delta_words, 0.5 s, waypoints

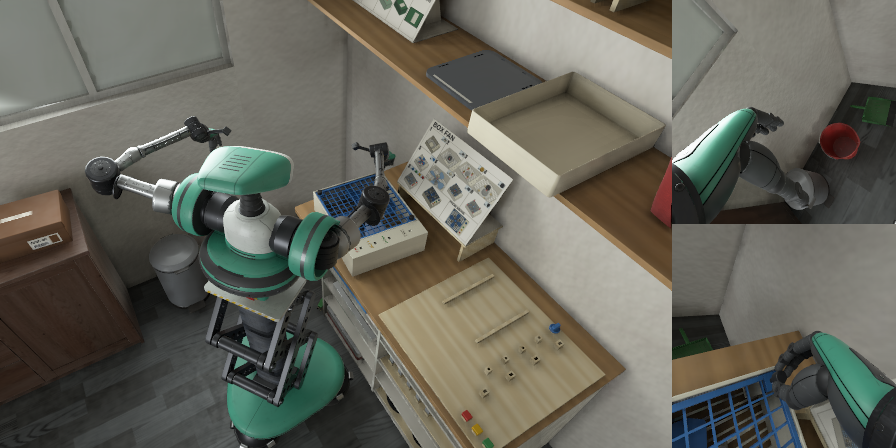R 181 1353 1524, -1 100 0, 37 0 93, 12, tips 15 33 124, 23 61 125, 6 60 125, -10 43 56, -22 42 51. L -470 1176 1428, 0 100 0, -1 0 -100, 96, tips 15 12 123, 21 -106 124, 4 -106 125, -13 -107 122, -28 -104 102. Base. Camera 2271, 0 74 67, 100 1 0

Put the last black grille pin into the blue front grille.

R down 8 close 12t499508498i499496499m500495498r500500500l501499501 L right 0 B500500500
